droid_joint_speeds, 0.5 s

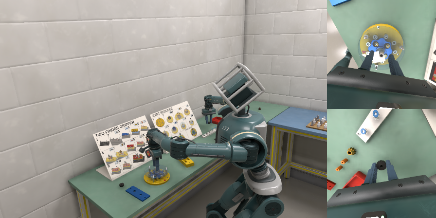R joints 84 111 -95 60 -84 82 -158, 127 -773 53, -1 -1 -100, 96 29 -1, 26. L joints 96 6 -101 71 99 -83 -93, 510 -15 77, 0 0 -100, 39 -92 0, 42. Torso joints 317. Base. Camera 324 1295 861, 9 -95 -31, -100 -7 -6

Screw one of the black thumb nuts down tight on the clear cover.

[-0.04, 0.20, 0.42, 0.71, -0.13, 0.34, 0.25, 1.00, 0.15, 0.12, -0.01, 0.02, 0.12, -0.07, 0.34, 0.62, 0.001, 0.000, 0.000, 0.000]
